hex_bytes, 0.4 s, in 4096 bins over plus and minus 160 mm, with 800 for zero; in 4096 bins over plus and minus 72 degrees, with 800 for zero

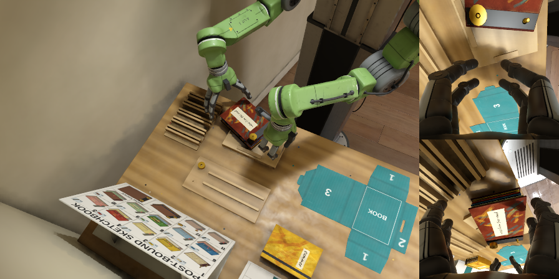R -24 930 612, 14 97 -18, 88 -4 47, 126, tips 19 -74 147, 18 74 147, -18 74 147, -18 -74 147. L 125 921 435, 0 100 0, 74 0 68, 34, tips 19 25 147, 18 -25 147, -18 -25 146, -18 25 147. Base. Camera 1014, -8 89 45, 100 9 0

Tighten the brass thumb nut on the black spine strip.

81681D82F80681E7BA000800800800800800800800800800800800800800800800800800800BB2800800800800800800800800800800800800800800800
